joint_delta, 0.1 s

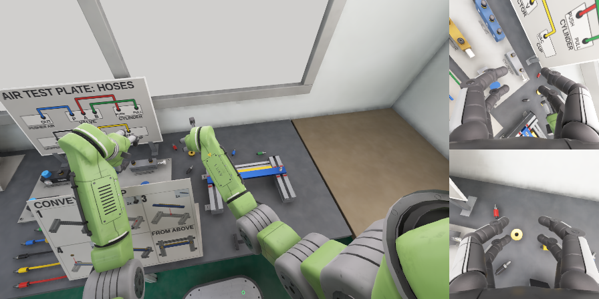R joints -20 15 22 72 150 81 -104, 689 -1 90, 65 13 -75, 19 -98 0, 48, tips 18 -32 147, 18 32 147, -18 32 147, -18 -32 147. L joints 2 -15 61 90 135 124 -77, 570 227 228, 59 6 -80, 70 -52 48, 53, tips 18 35 146, 18 -35 146, -18 -35 147, -18 35 147. Torso joints 723. Base. Camera 108 -15 744, 61 -13 -78, -20 -98 0

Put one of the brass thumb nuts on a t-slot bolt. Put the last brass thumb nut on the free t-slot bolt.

R482550478443502479519501t500500500i500500500m500500500r500500500 L584511500481548479395501t500501500i500499500m500499500r500501500 B500500500
